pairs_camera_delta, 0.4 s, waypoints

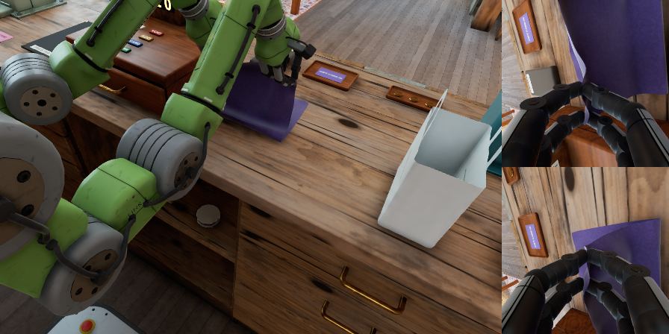R 80 -209 734, 29 31 91, -57 82 -9, 0, tips 18 -3 148, 18 8 149, -18 3 147, -18 -8 148. L -53 -270 782, 36 29 89, -61 79 -1, 0, tips 19 2 148, 18 -8 149, -18 -6 147, -18 5 147. Camera 1414, 7 -70 -71

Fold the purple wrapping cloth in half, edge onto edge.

R: position x=+20 y=+1 z=+62 rotation rx=-2.5 ry=-3.3 rz=-0.1 thumb thumb_x=+0 thumb_y=+15 thumb_z=-8 index index_x=+0 index_y=-23 index_z=-11 middle middle_x=+0 middle_y=-18 middle_z=-10 ring ring_x=+0 ring_y=+20 ring_z=-11 | L: position x=+18 y=+2 z=+60 rotation rx=-2.4 ry=-2.3 rz=+0.7 thumb thumb_x=+0 thumb_y=-14 thumb_z=-7 index index_x=+0 index_y=+23 index_z=-11 middle middle_x=+0 middle_y=+19 middle_z=-10 ring ring_x=+0 ring_y=-19 ring_z=-10
